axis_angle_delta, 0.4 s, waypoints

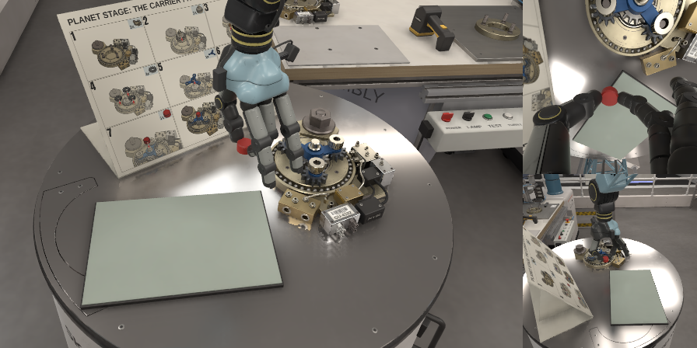R 560 496 119, 0 0 -100, 58 -81 0, 21, tips 0 -24 175, 30 98 175, 0 21 178, -30 98 175. Base. Camera 508 -99 584, 10 73 -67, 99 -8 7

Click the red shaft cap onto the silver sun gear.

position: 10.3 3.8 0.1; rotation: 0.02 -0.17 -0.99 3.9; gripper: 0.6; thumb: 0.0 2.5 -1.0; index: 0.0 -0.1 0.1; middle: 0.0 -3.9 -2.0; ring: 0.0 -0.2 0.1
base: 0.0 0.0 0.0
